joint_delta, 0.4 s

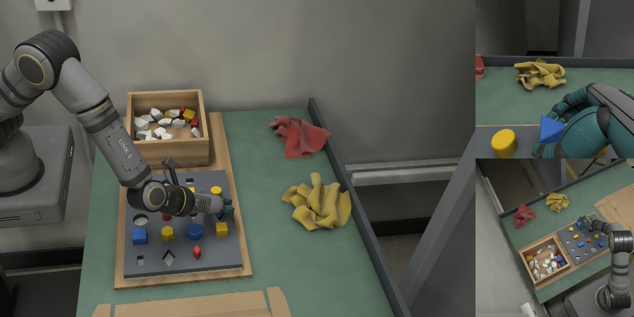R joints 25 38 -7 112 -73 -42 94, 531 -112 72, 28 61 -74, 91 -41 1, 30, tips 13 18 104, 18 60 105, 3 60 105. Torso joints 505. Base. Camera 421 -851 897, 15 72 -67, 99 -16 5

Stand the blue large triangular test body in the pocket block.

R501507500497506501497485t501507498i500495499m500498500
